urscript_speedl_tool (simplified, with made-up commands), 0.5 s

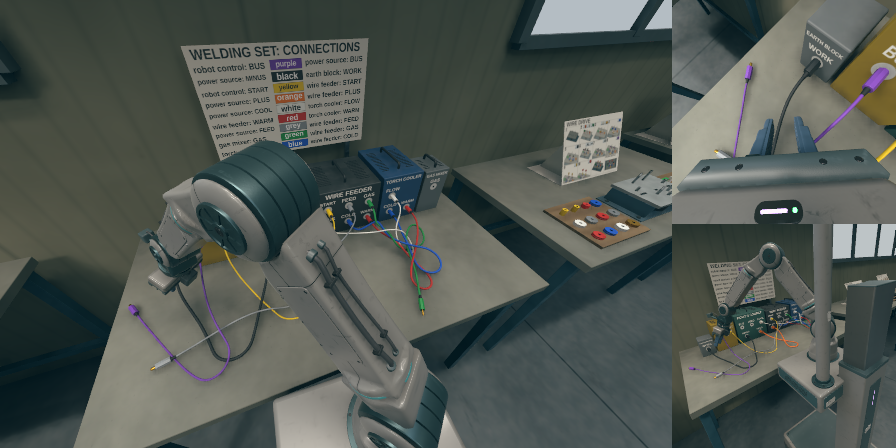R -424 555 378, -47 86 20, 40 0 92, 29. Base. Camera 680, 0 67 74, 100 0 0

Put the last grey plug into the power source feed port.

speedl(in_tool([-0.057, -0.108, 0.021, 0.37, 0.00, -0.64]), a=5)
rq_move(189)
set_base([0.000, 0.000, 0.000])
